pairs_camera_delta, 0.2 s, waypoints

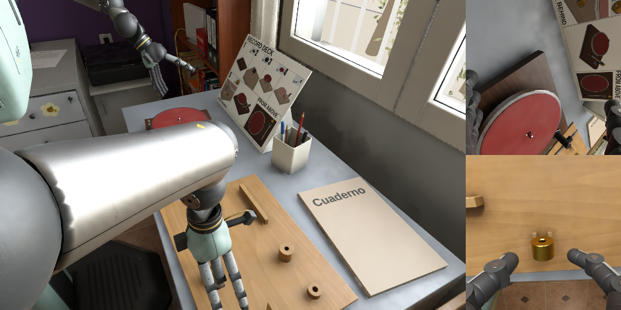R -47 228 575, 1 78 62, 45 56 -70, 51, tips 0 -35 145, 23 103 129, 0 33 147, -23 101 131. L -207 -273 1026, 61 67 42, 78 -41 -47, 126, tips 0 75 145, 23 -74 147, 0 -74 147, -23 -74 147. Base. Camera 592, 0 -78 -63

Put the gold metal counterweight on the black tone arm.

R: position x=-1 y=+7 z=+6 rotation rx=+0.1 ry=+0.0 rz=+0.0 thumb thumb_x=+0 thumb_y=+0 thumb_z=+0 index index_x=+0 index_y=+0 index_z=+0 middle middle_x=+0 middle_y=+0 middle_z=+0 ring ring_x=+0 ring_y=+2 ring_z=-2 | L: position x=+0 y=+0 z=+0 thumb thumb_x=+0 thumb_y=+0 thumb_z=+0 index index_x=+0 index_y=+0 index_z=+0 middle middle_x=+0 middle_y=+1 middle_z=+0 ring ring_x=+0 ring_y=+1 ring_z=+0 | base forward=+0 left=+0 turn_left=+0.0
